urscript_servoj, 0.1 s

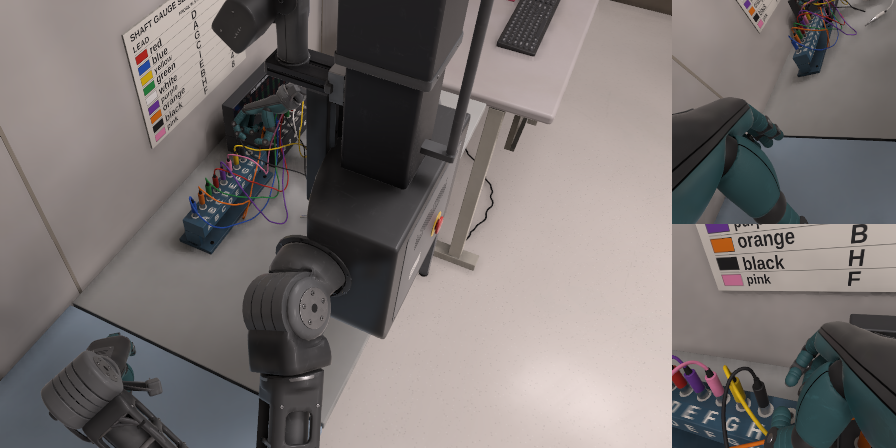R joints -6 24 20 123 63 -81 16, 450 -284 121, -1 63 -77, 100 3 0, 13, tips 17 26 106, 17 66 108, 6 43 74, -10 40 66. L joints -34 42 65 140 101 -101 -33, 254 397 228, -1 0 -100, -64 77 0, 96, tips 15 12 123, 21 -106 124, 4 -106 125, -13 -107 122. Torso joints 382. Base. Camera -213 666 1148, 26 -60 -76, -90 -44 3
servoj([-0.1121, 0.4159, 0.3555, 2.1420, 1.1069, -1.4130, 0.2784]) # right
rq_move(220) # right
set_thumb([0.017, 0.026, 0.106]) # right
set_index([0.017, 0.066, 0.108]) # right
set_middle([0.006, 0.043, 0.074]) # right
set_ring([-0.010, 0.040, 0.066]) # right
servoj([-0.6013, 0.7278, 1.1415, 2.4501, 1.7612, -1.7588, -0.5725]) # left
rq_move(0) # left
set_thumb([0.015, 0.012, 0.123]) # left
set_index([0.021, -0.106, 0.124]) # left
set_middle([0.004, -0.106, 0.125]) # left
set_ring([-0.013, -0.107, 0.122]) # left
set_torso([0.382])
set_base([0.000, 0.000, 0.0000])

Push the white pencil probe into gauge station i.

servoj([-0.1248, 0.4389, 0.4043, 2.1643, 1.1931, -1.4202, 0.1619]) # right
rq_move(222) # right
set_thumb([0.018, 0.027, 0.106]) # right
set_index([0.017, 0.067, 0.107]) # right
set_middle([0.006, 0.043, 0.073]) # right
set_ring([-0.010, 0.040, 0.065]) # right
set_base([0.000, 0.000, 0.0005])
